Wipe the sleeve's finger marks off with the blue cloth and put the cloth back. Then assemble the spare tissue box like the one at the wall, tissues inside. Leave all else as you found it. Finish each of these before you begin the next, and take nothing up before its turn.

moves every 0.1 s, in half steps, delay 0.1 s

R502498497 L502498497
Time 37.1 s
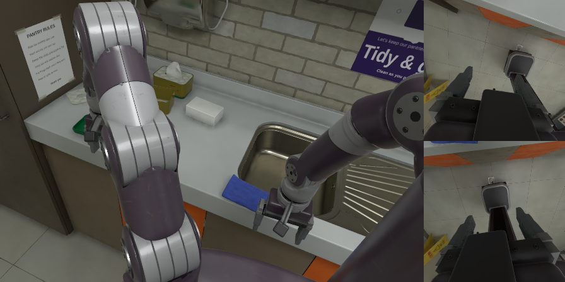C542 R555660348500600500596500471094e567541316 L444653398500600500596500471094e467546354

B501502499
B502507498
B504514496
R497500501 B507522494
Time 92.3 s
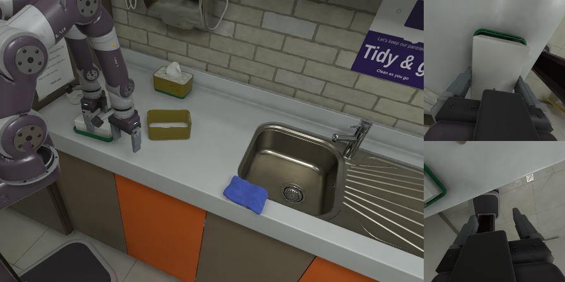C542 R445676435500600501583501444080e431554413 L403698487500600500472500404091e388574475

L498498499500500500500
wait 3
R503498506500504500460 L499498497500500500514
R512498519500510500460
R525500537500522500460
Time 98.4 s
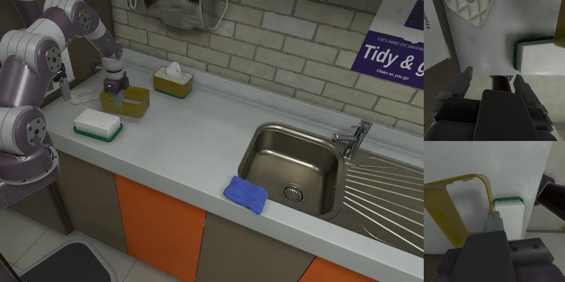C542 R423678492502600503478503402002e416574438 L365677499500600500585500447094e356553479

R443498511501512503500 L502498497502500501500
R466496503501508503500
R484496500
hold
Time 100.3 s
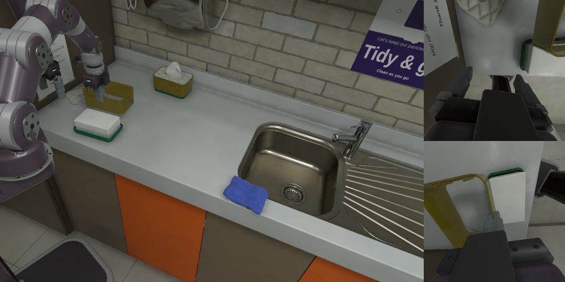C542 R405678498501600503471504404002e402575443 L358677501500600500585500448094e349552481

R516498493
hold
hold
hold
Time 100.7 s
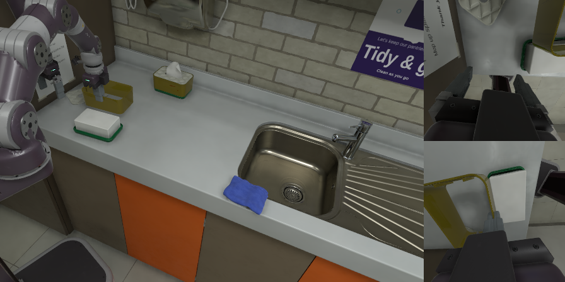C542 R406678498501600503471504404002e402575443 L359676501499600501585501448094e349552481

hold
hold
hold
hold
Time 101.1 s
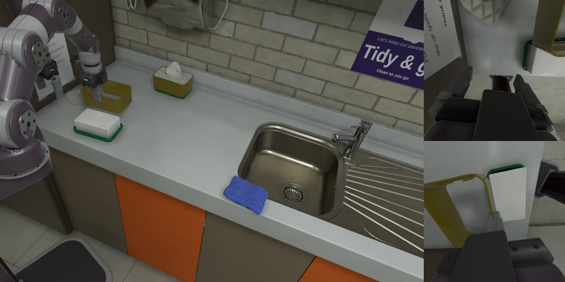C542 R404678499501600503472503404002e402575443 L357677502500600500585500448094e349553482

R496498479
R489498459503500499500
R483494437505500499500
R482492418505500499500
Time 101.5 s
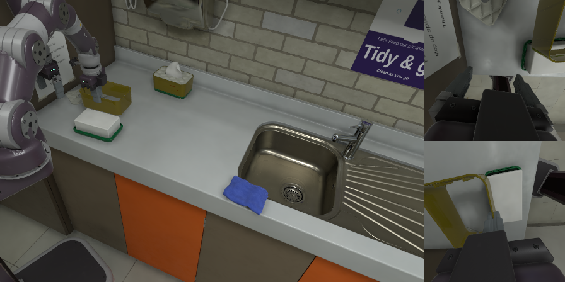C542 R404678495501600504472505404002e401573441 L358677502500600500585500448094e349553482

R482494411505500499500
R483498417504502500500
R487502437504502500500
R491506460504500498500
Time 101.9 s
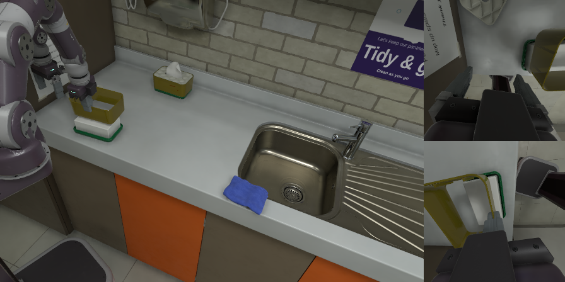C542 R400677478502600509471510405002e398563433 L357677501500600500585500448094e349553482

R494516478504500498500
R495526488505500499500
R498538492
R497542494504500500500
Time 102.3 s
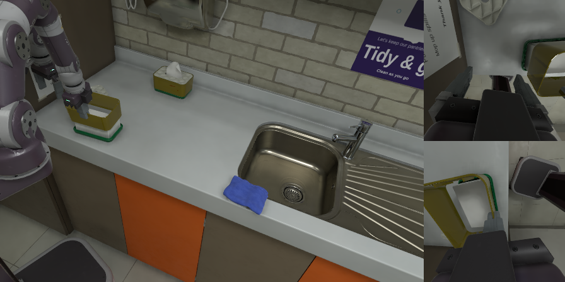C542 R398681472504599512471513405002e397563432 L358677502500600500585500448094e349553482

R498538492
R499528493
R501520494
R501512498
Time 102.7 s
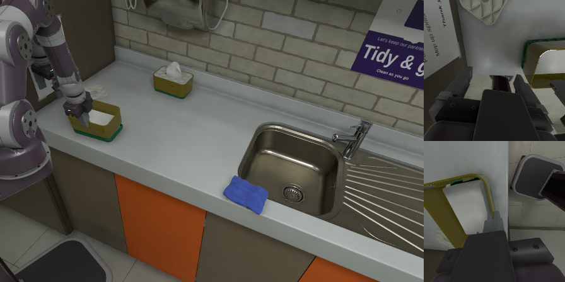C542 R398690471504599514471514405002e397569435 L358677501500600500585500448094e349553482

R503504502
R504500505
R503498506496500500500
R503498506492500502500
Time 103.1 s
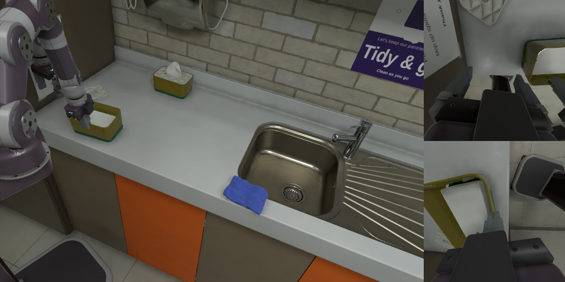C542 R398692472503599514471514405002e397571436 L358677501500600500585500448094e349553482

R504498509489500503500
R502498508489500503500
R501500505492500502500
R500502500496500502500
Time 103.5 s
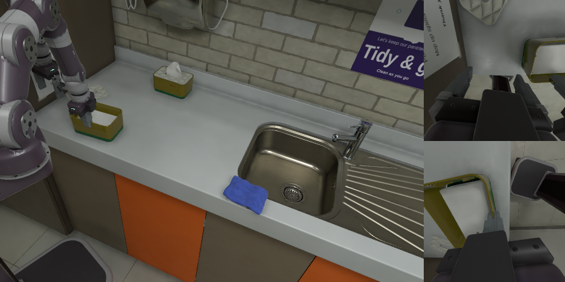C542 R399692474502600505471506404002e398572439 L358677501500600501585500448094e349553482

R501504498499500502500
R501506498
hold
R501502498
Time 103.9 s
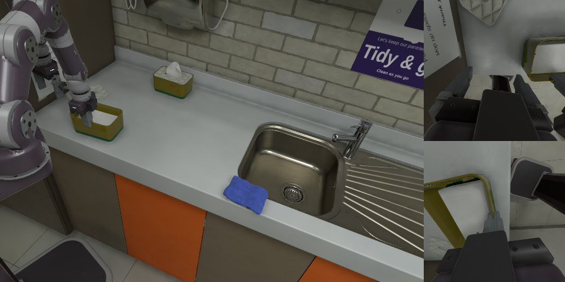C542 R399692475501600503471503404002e399573440 L357676501500600501585500448094e349553482

R501498498
R501492498
R501490498
R502490497
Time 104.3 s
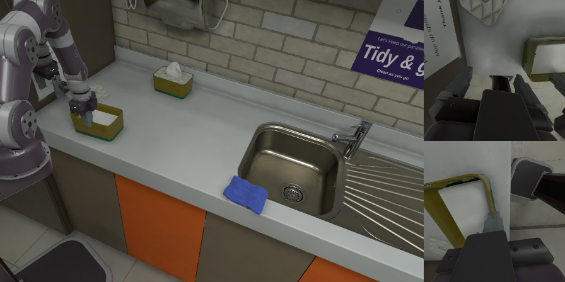C542 R399692475501600503471503404002e399573439 L358677502500600500585500448094e349553482

hold
R499496497
hold
hold
